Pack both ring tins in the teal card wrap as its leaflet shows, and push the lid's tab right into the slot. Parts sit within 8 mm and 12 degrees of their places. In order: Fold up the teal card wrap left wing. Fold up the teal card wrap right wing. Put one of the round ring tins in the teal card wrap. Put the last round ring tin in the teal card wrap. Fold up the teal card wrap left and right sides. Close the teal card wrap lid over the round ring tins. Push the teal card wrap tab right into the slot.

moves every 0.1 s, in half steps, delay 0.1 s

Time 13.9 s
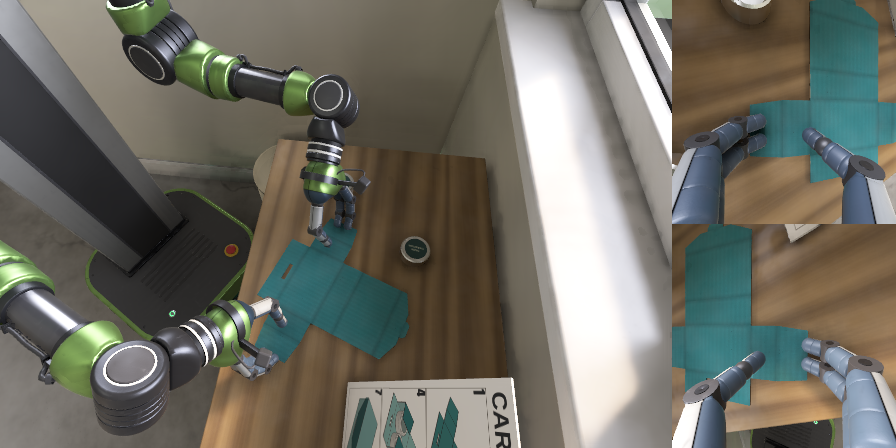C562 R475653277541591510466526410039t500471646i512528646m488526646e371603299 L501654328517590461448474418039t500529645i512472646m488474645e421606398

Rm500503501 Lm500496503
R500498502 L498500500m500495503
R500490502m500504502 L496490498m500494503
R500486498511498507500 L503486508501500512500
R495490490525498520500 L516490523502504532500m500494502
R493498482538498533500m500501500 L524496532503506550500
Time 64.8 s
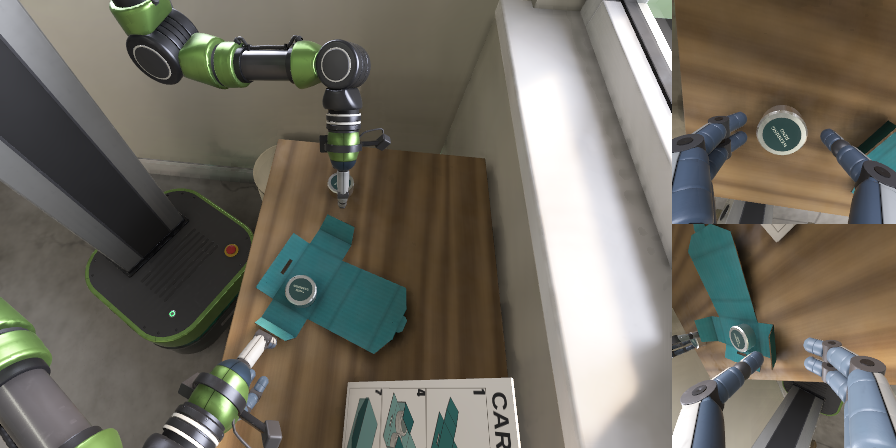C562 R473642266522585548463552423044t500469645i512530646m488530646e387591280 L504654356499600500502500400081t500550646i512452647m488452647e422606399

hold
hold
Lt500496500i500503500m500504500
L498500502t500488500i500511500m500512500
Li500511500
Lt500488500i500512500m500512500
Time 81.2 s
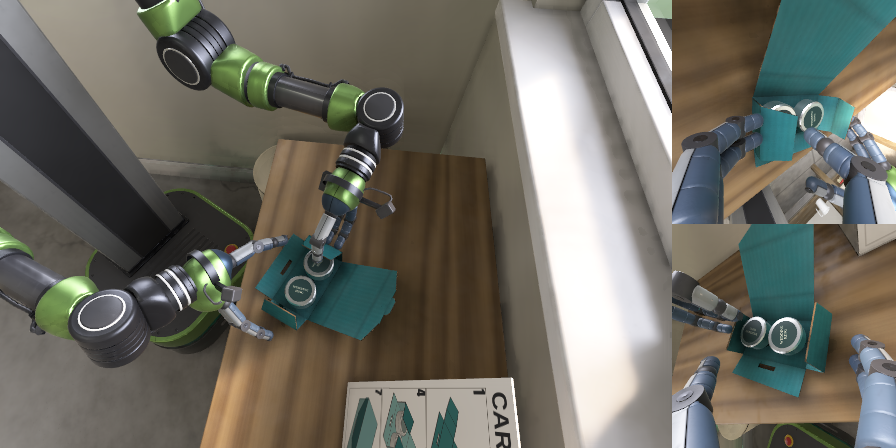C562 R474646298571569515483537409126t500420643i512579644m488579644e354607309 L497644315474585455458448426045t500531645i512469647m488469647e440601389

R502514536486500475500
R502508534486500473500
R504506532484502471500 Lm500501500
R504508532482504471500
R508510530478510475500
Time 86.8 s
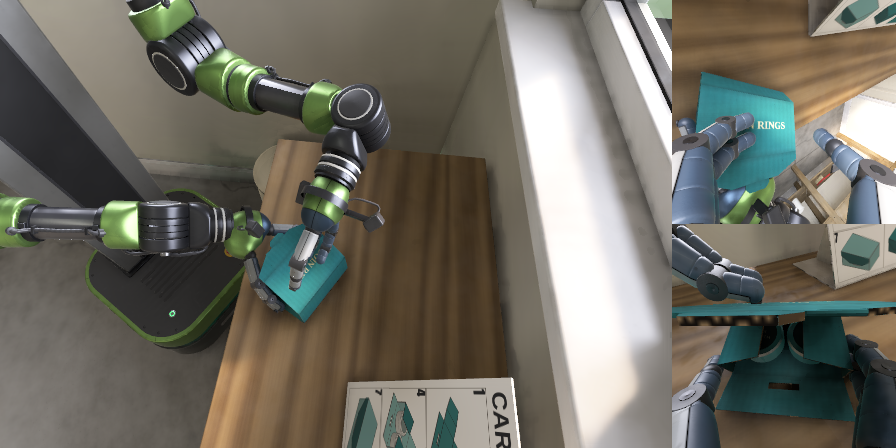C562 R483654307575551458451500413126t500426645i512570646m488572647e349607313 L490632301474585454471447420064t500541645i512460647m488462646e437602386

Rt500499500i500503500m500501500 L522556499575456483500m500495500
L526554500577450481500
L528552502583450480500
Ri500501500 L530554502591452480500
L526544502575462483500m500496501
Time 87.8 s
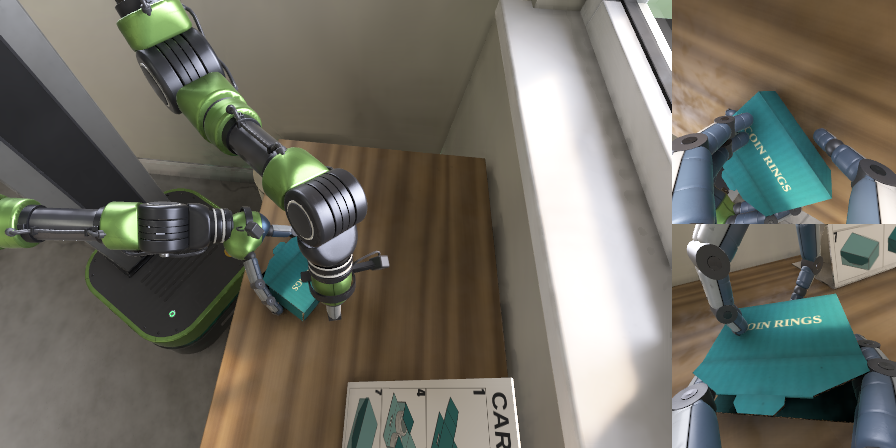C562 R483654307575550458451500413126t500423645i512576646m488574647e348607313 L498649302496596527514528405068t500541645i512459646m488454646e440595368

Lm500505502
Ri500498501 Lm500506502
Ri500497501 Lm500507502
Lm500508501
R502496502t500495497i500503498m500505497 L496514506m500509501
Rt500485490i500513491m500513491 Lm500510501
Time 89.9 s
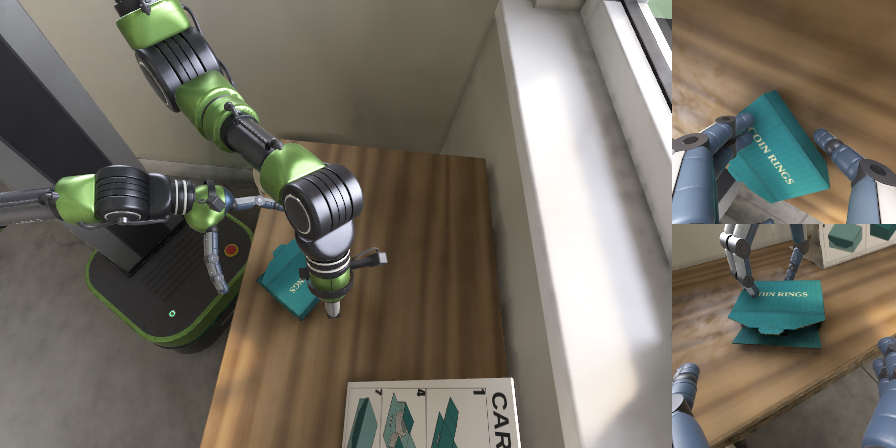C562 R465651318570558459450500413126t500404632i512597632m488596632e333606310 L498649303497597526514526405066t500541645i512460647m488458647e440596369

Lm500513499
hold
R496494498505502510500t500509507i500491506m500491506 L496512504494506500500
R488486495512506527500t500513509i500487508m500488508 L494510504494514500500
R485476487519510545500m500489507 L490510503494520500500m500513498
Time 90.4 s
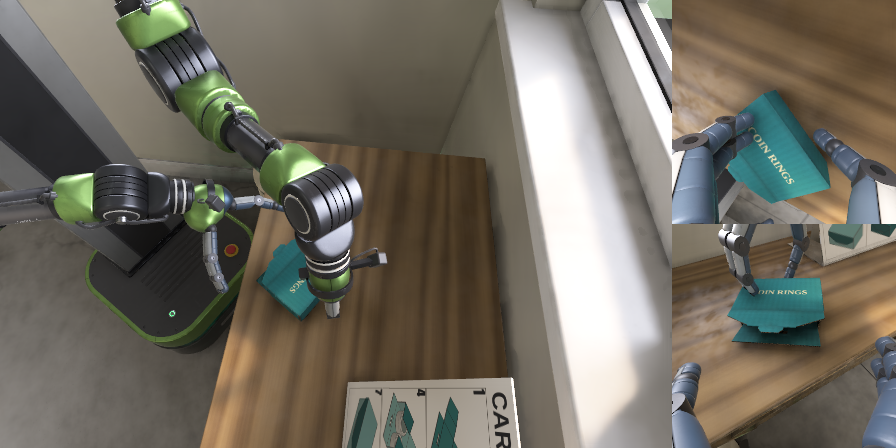C562 R464651318568561460450500414126t500408635i512593635m488593635e333606311 L498649303497597526513526404065t500541645i512460647m488459647e440596369

R485472481524514555500t500513508i500490507m500489507 L490510503494524500500
R494472474526516556500t500511506i500489507m500487508 L490510503494526500500m500512499
R506476472526516558500t500510504i500489506m500488506 L490510505496526500500
R516482473524514553500t500510502i500487504m500488504 L492510505496520500500m500509500
R517490479519510543500t500514501i500489502m500488501
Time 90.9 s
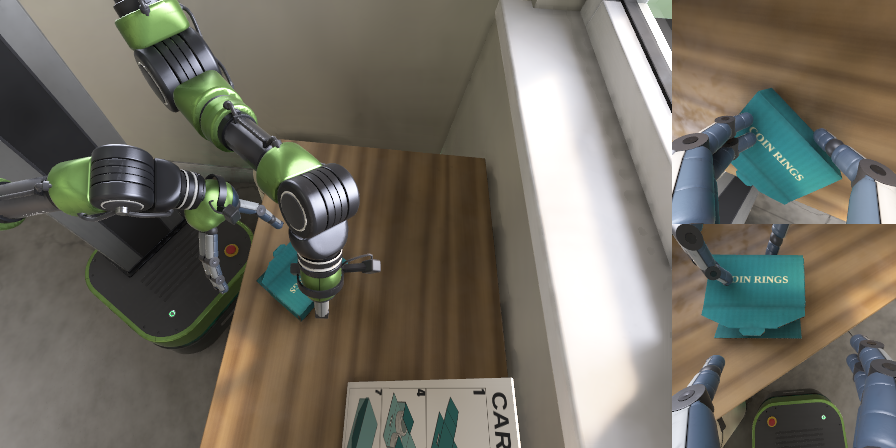C562 R463646313536588468443494418126t500426645i512576645m488575646e344607313 L496649303501597526497526403064t500541645i512459647m488463646e439596370

R513496487512506527500t500513500i500488501m500487500 Li500501500m500507501
Rt500511500i500487500m500488500 Lm500506501
Rt500511500i500488500m500488500
Rt500512500i500488500m500488500 Li500502499m500505501
Rt500511500i500488500m500488500 Lm500504501
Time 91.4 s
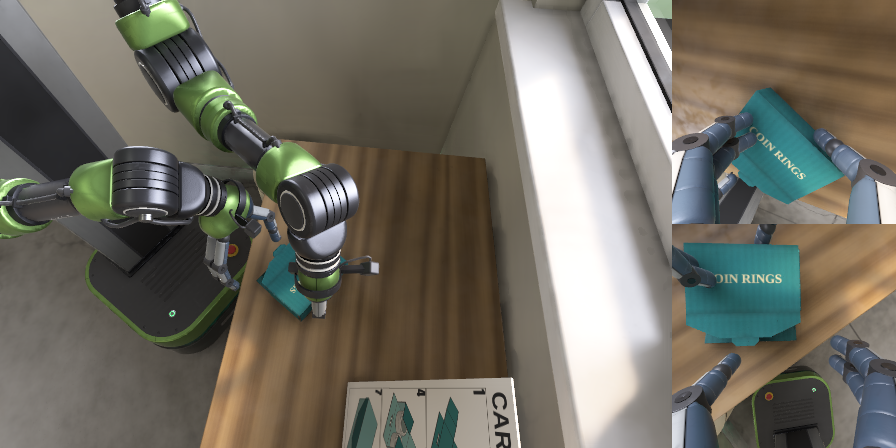C562 R464646311521594474441491420094t500445646i512556647m488555647e357607313 L496649303502597526494526404064t500541645i512459647m488463646e439596370

Rt500511500i500488500m500488500
Rt500504500i500489500m500495500 Lm500503501
Rt500505500i500495500m500495500 Li500499500m500503502
R500500500m500498500 Lm500502502
Rt500512499i500493500m500491500 Lm500501502
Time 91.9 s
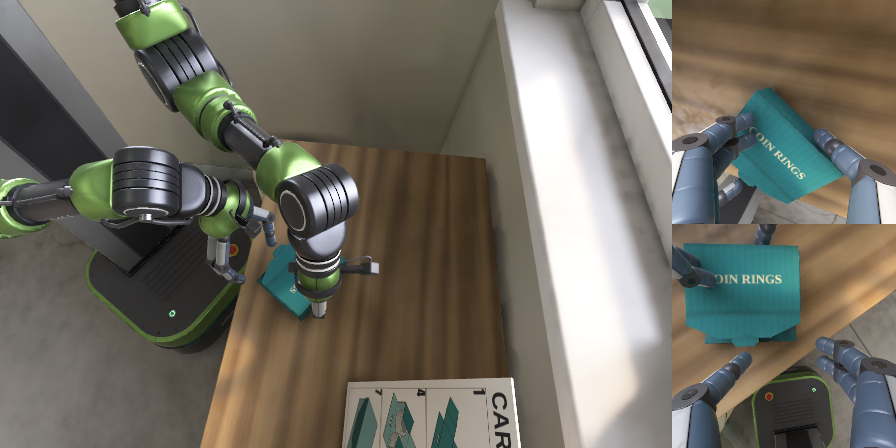C562 R464646311521594474441491420069t500457646i512542647m488543647e357607313 L496649302502597525494526403063t500541645i512460646m488462646e439596370

R502502500t500503500i500497500m500497500
Rt500499500i500499500m500499500 Lm500500501
R500500502t500495500
hold
Lm500499502
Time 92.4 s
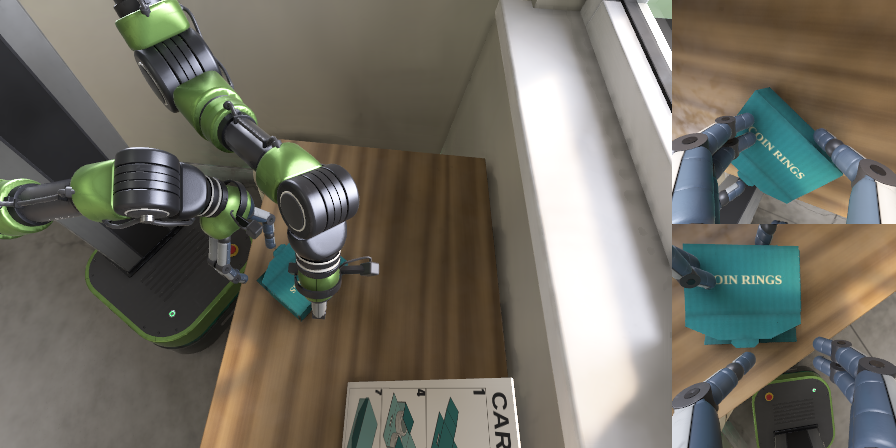C562 R465646311521594474441491420063t500459645i512540647m488540647e358607313 L496649302502597525494526403064t500541645i512460646m488462646e439596370

R500500500500500502500
R508500495502502504500 Lm500498502
R515500491504502506500
R515500491502500502500
R510504493 Lm500497501
R506504494496498494500
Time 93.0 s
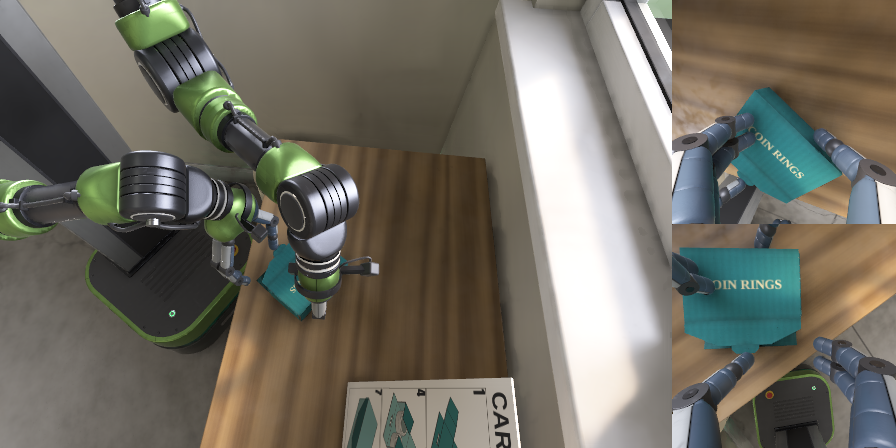C562 R466646310518595475441491420065t500458645i512540647m488540647e360606312 L496649302502597525494525403064t500541645i512460646m488461647e439596370

R506506494491498491500
R508508493489498487500 Lm500496501
R510510495487498485500
R510510495485498483500
R508510497485498481500
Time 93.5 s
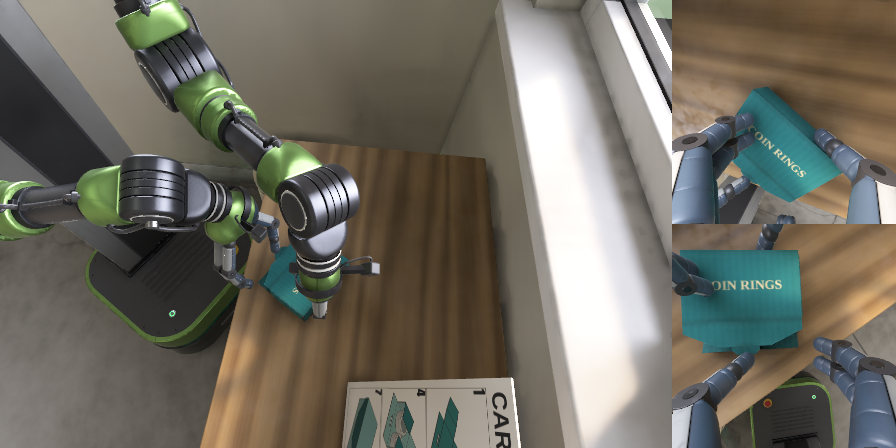C562 R467648309524593471442490419064t500459645i512540647m488540647e358607313 L496649302502597525494525403065t500542645i512460646m488461646e439596370

R508508495485498479500 Lt500500501m500496502
R506508496485498479500t500498501
R504508498485498479500
R504508498483498479500 Lt500499500
R504508498483498479500
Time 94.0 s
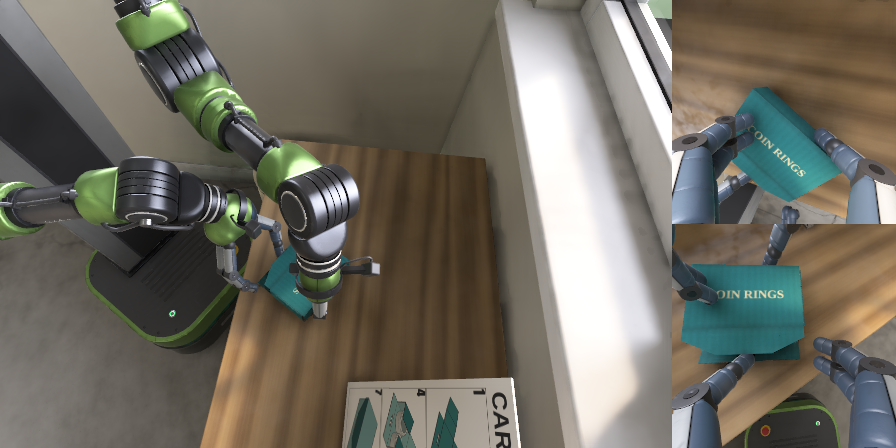C562 R469650308537585462442489419064t500459646i512540647m488540647e352607313 L496649302502597525494525403066t500542646i512460646m488460647e439596370

R506508496482496477500 Lm500496501
R506506496482496475500
R506506496480496473500
R506504496480496471500t500500499
R508502493480496471500t500501499 Lm500497500
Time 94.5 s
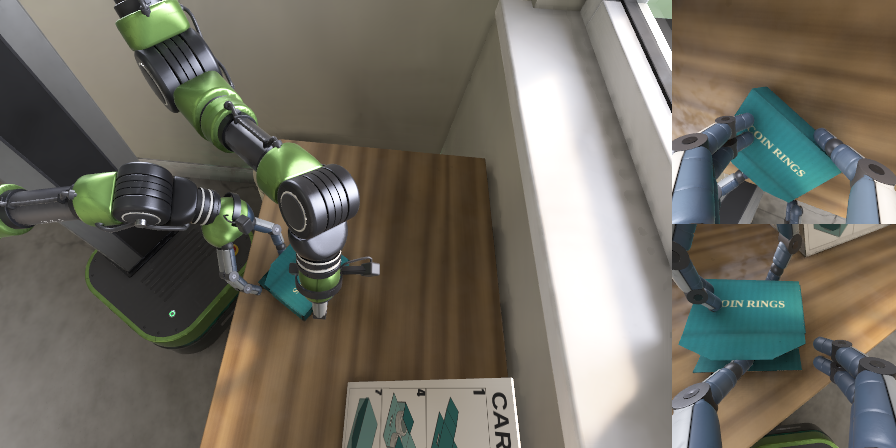C562 R470651307551572453443488419066t500457646i512540647m488540647e345607313 L496649302502597525494525403066t500542646i512460646m488459647e439596370

R507500491484498471500
R507498491486498475500 Lt500499499
R508494493491498483500
R506492496 Li500500501
R500496502498500496500t500502500 Lm500498501
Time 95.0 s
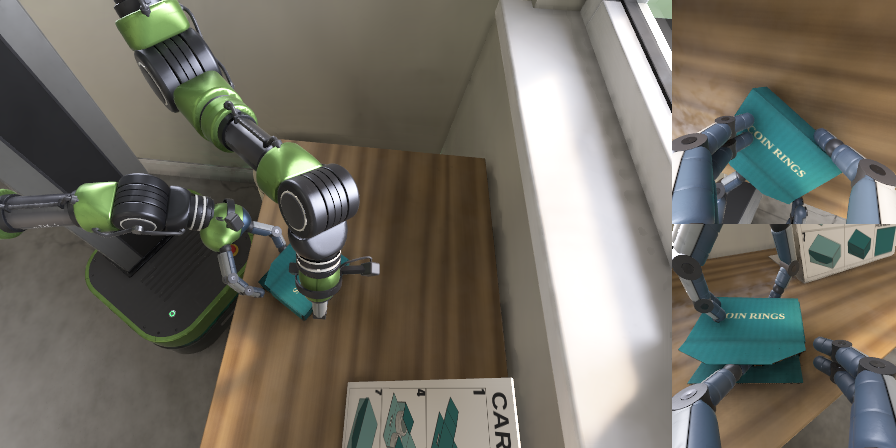C562 R472651305565555447443489419066t500457645i512540647m488540647e341607312 L496649302502597525494525403066t500542645i512460646m488459646e439596370

R489502509 Lt500499500
R479506517502502504500t500502501
R470506526507504510500 Li500500501m500499501
R464500531509504513500 Lm500500501
R462498531509502513500 L496510506496502502500
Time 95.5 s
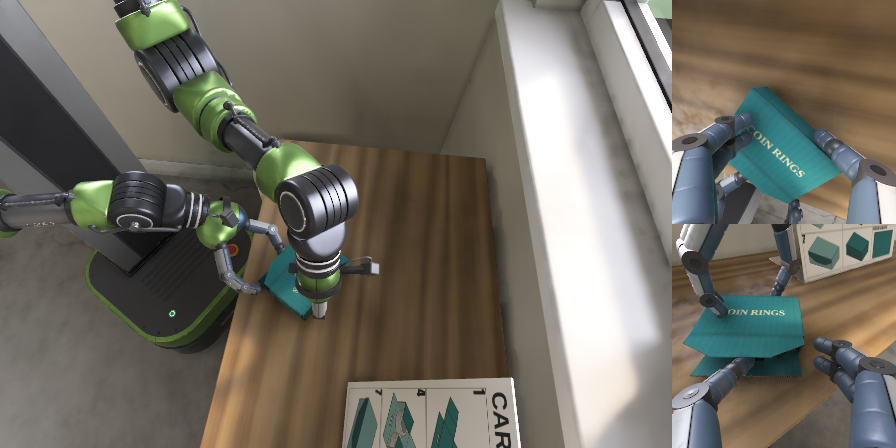C562 R469651307564555447442489419064t500459646i512540647m488540647e339607312 L496649302502597525494525403066t500541645i512459646m488458647e439596370

R471498522507502510500t500499500 Lt500499501
Lm500501501
Lt500500501
Lm500502500
R500498500 L499510508
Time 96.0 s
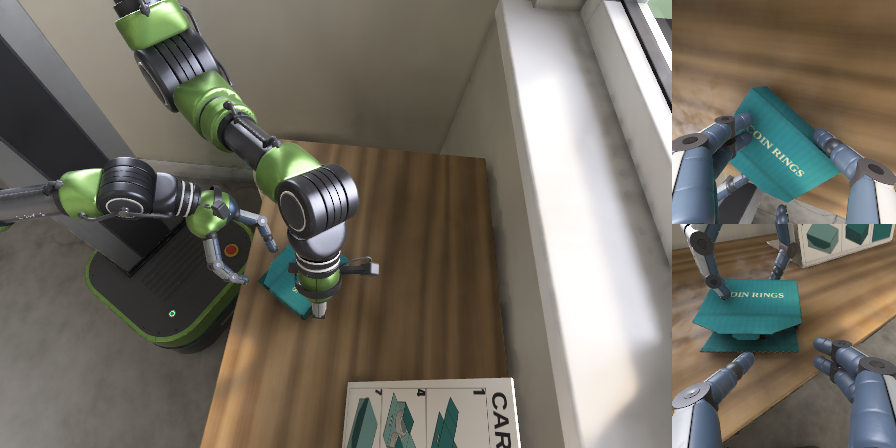C562 R464651312560561449442489419064t500459646i512540647m488540647e336607311 L496649302502597525494525403066t500541646i512459647m488457647e439596370

Li500501501m500503500
hold
R498500502512496503500t500505500i500495500m500495500 Lt500500499m500503500
R494498502534492506500
R492494503557488508500t500505500i500495500m500495500 Lt500499499m500504500
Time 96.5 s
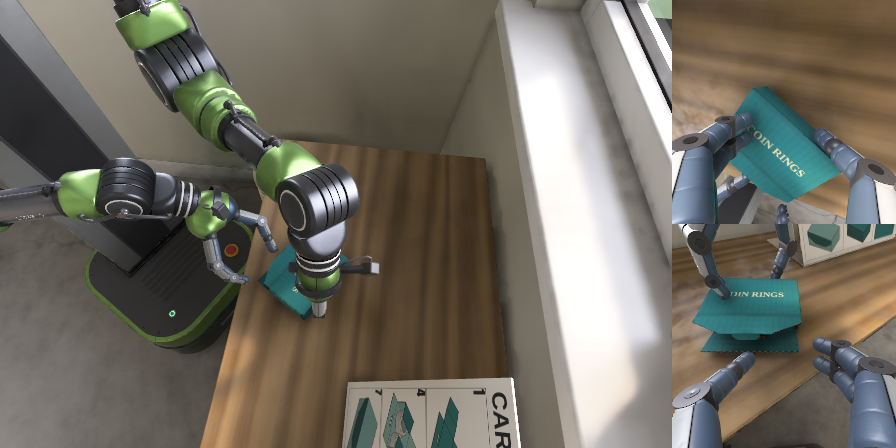C562 R464651312560564451443491418060t500461646i512538647m488538647e336607311 L496649302502597525494525403066t500542646i512459647m488458647e439596370

R492490501569484509500t500505500i500495500m500495500
R494488502573484509500t500505500i500495500m500495500
R496488504575482509500t500505499i500497500 Li500501500
R498490502575484509500t500514496i500490498m500490498
R502496498575484509500t500505499i500497499m500497499 Lm500505499
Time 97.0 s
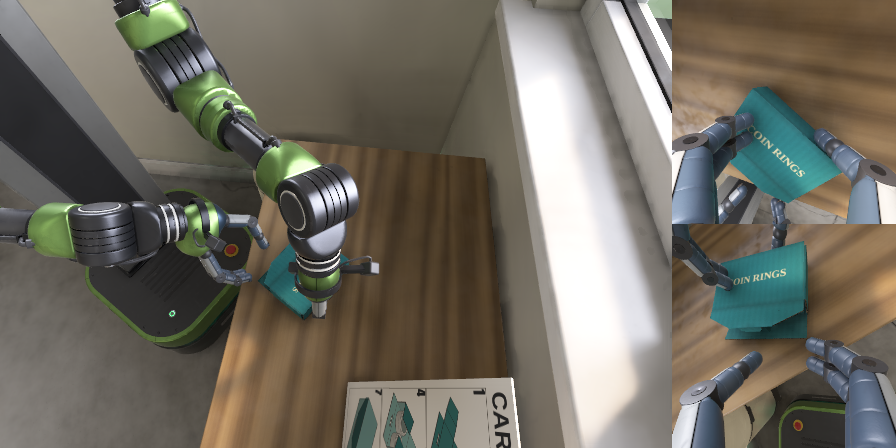C562 R462651312557582494451529418046t500468645i512532647m488531647e336607314 L496649302502597525494525403066t500542645i512459646m488458647e439596370

R506500494575484509500t500498500i500500501m500501500
R509502491573482509500t500493502i500503501 Li500501501
R509502489569484509500 Lm500505500
R507504489563486510500i500501500
R509504489547488507500 Li500501501
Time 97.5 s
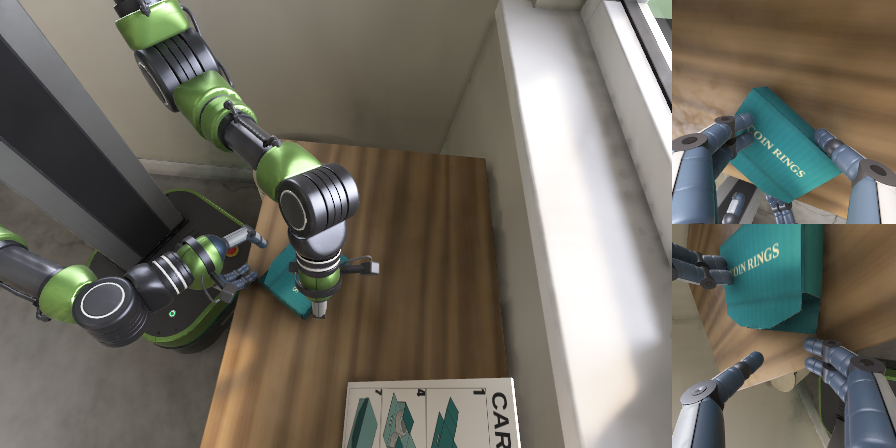C562 R464651312550575544457565437045t500469645i512530647m488530646e349607312 L496649302502597525494525403066t500542645i512459646m488459646e439596370

R511502489528490504500
R513498491 Lt500499501
R510494493502496502500
R510490495494500502500 Lm500505500
R512488495488504501500 Li500501501
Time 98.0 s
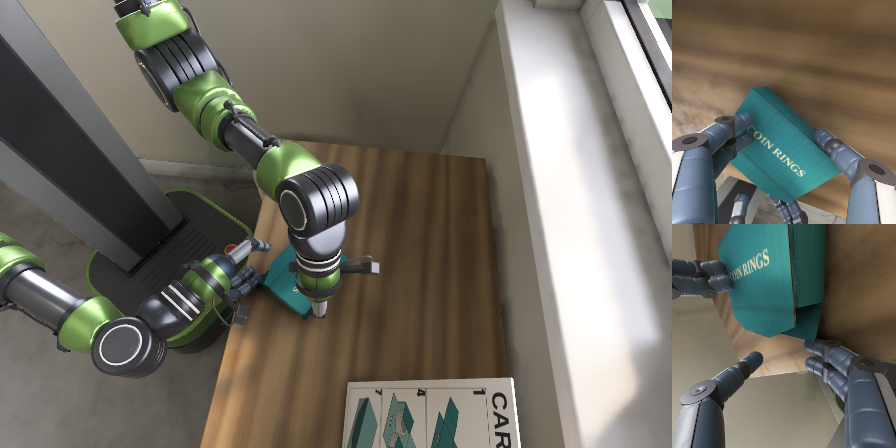C562 R466651310545568558458574447045t500468646i512530647m488530646e358606307 L496649302502597525494525403066t500542646i512459646m488459646e439596370

R516488495482510499500
R518494495476516498500 Lm500505501
R520496493474516494500
R521498489471514490500
R523500488475508488500
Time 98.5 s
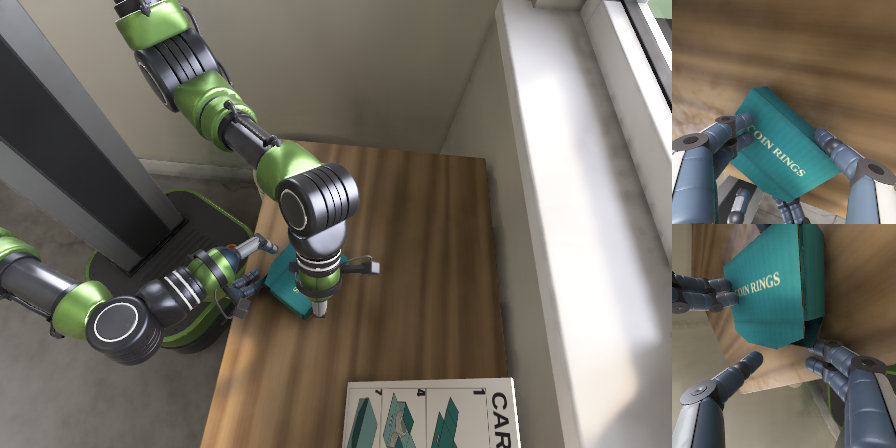C562 R469649309550575544454566440046t500468646i512531647m488530646e356607309 L496649302502597525494525403066t500542646i512459647m488460647e439596370

R519504491479500489500 Lt500499499i500501501
R516504493483494493500i500499500 Lm500505500
R514504493490490499500
R510504495494490500500
Lt500498500
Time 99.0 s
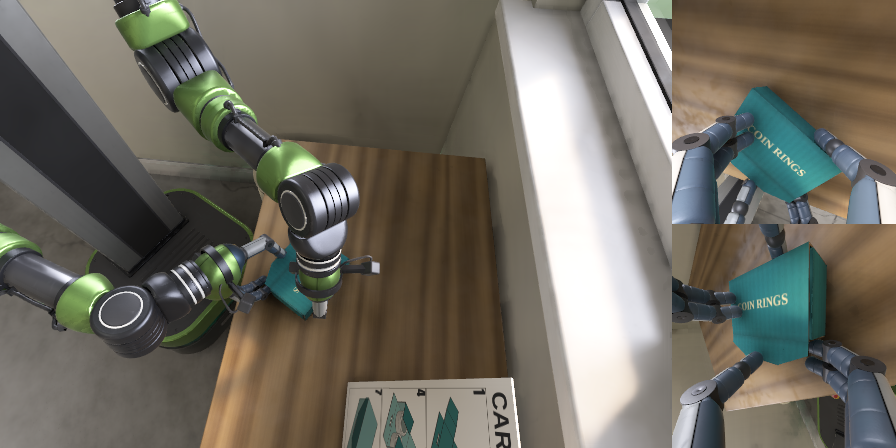C562 R472650306553577535458560432045t500468646i512530646m488530646e356607309 L496649302502597525494525403066t500542645i512459647m488460647e439596370

Li500501500
Ri500501501
hold
R504500500i500502501
hold
R504502498496496500500 Lm500504500
R504504498490494505500
R504506500481492509500i500503501
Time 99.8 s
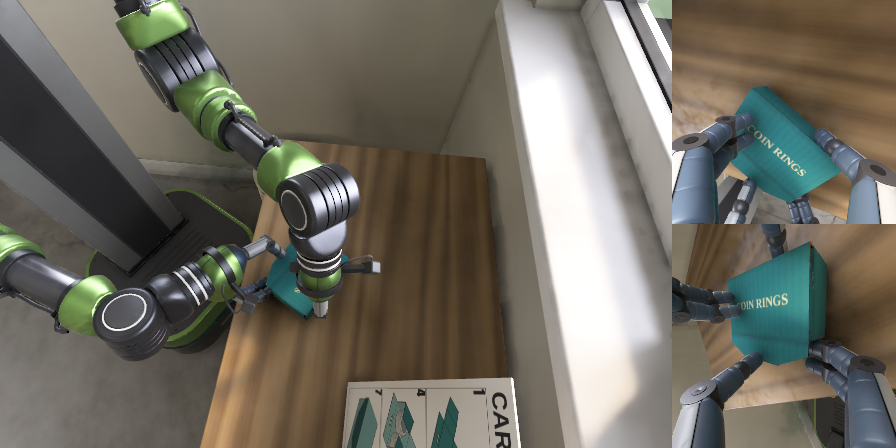C562 R472650306552578536459559431045t500468646i512529646m488530646e358606308 L497649303502597525495525403066t500542645i512459647m488460647e439596370

R506508504473490512500 Lt500497500i500502500
R507510508469492514500i500505501
R507512508465494516500
R507514508463500521500i500506502
R509514507461508521500t500501500 L494508504
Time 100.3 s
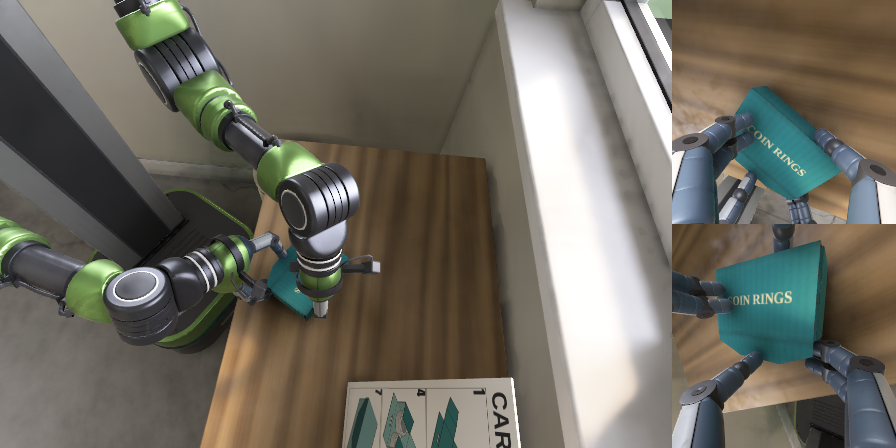C562 R473652307543587523458542420045t500468646i512528646m488530646e360606308 L497649303502597525495525403066t500542645i512459647m488460646e439596370

R508514505465512520500i500506502 L494504504
R508512501469516516500i500507501 L496500502
R508506499479514511500 L496496502
R508502497488512505500 L496496502
R506498498498508500500i500506501 L496496504
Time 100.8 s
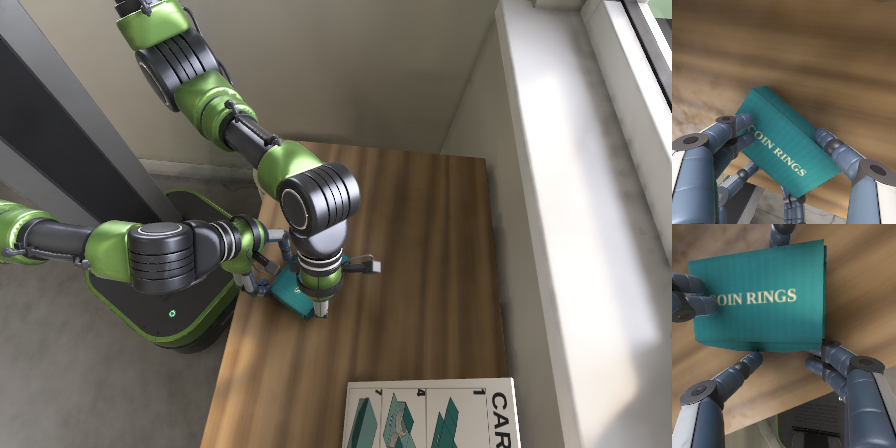C562 R474654308532595500447517417045t500468645i512530647m488530646e362606310 L497648302502597525495525403065t500542645i512460647m488461647e439596370

R504496496504506498500 Lt500496500m500501500
R502496496504504496500
Lt500495500m500499500
Ri500502500 Li500499500
Lt500494500
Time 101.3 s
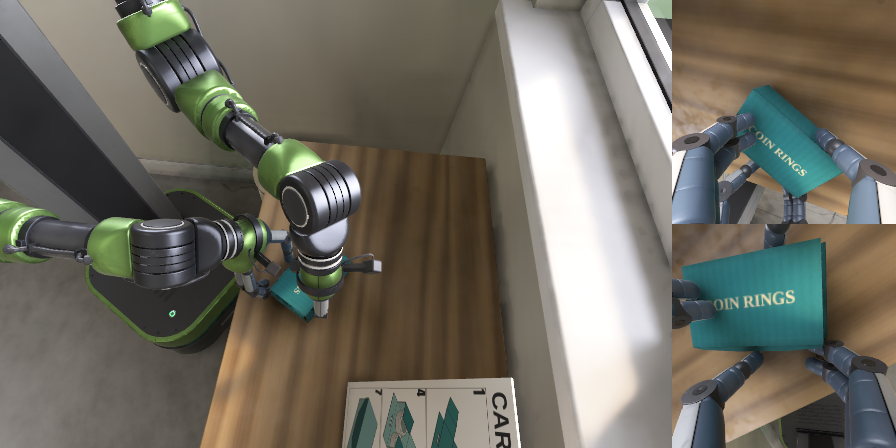C562 R474654307532595499444518419046t500469646i512533647m488530646e362606310 L497648302502597524495524403065t500543646i512461647m488462647e439596370

Lm500498500
Ri500501500 Lt500494500
R502498498502504500500t500499500 Lt500494500m500498500
R502498496502508498500 L494502506t500494500
R502498496504512498500i500501500 Lm500498500
